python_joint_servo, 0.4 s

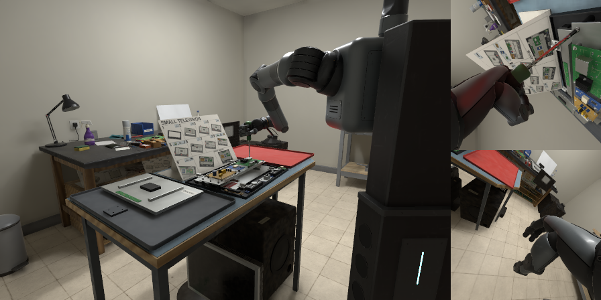R joints -35 105 2 84 -26 44 102, 469 -516 184, 0 0 -100, 84 55 0, 63, tips 16 7 123, 27 86 125, 6 86 125, -16 86 121. L joints 85 39 -120 68 75 -115 59, 543 387 176, -82 55 -15, -57 -80 18, 0, tips 23 -35 95, 24 -40 69, 6 -38 65, -13 -37 59. Torso joints 740. Base. Camera -683 453 370, 98 1 -22, 1 -100 -1
right.servo_j([-0.604, 1.833, 0.032, 1.461, -0.458, 0.765, 1.788])
right.gripper.move(0.063)
right.move_thumb(0.016, 0.007, 0.123)
right.move_index(0.027, 0.086, 0.125)
right.move_middle(0.006, 0.086, 0.125)
right.move_ring(-0.016, 0.086, 0.121)
left.servo_j([1.475, 0.677, -2.088, 1.192, 1.311, -2.013, 1.023])
left.gripper.move(0.000)
left.move_thumb(0.023, -0.035, 0.095)
left.move_index(0.024, -0.040, 0.069)
left.move_middle(0.006, -0.038, 0.065)
left.move_ring(-0.013, -0.037, 0.059)
torso.move(0.740)
base.move(0.000, 0.000, 0.000)

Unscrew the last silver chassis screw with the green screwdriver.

right.servo_j([-0.620, 1.829, 0.059, 1.459, -0.473, 0.773, 1.801])
right.gripper.move(0.062)
right.move_thumb(0.017, 0.008, 0.123)
right.move_index(0.027, 0.085, 0.125)
right.move_middle(0.006, 0.087, 0.125)
left.servo_j([1.514, 0.460, -2.343, 0.859, 1.746, -2.010, 0.992])
left.move_thumb(0.023, -0.036, 0.094)
left.move_index(0.024, -0.041, 0.066)
left.move_middle(0.006, -0.040, 0.060)
left.move_ring(-0.013, -0.038, 0.058)
torso.move(0.737)
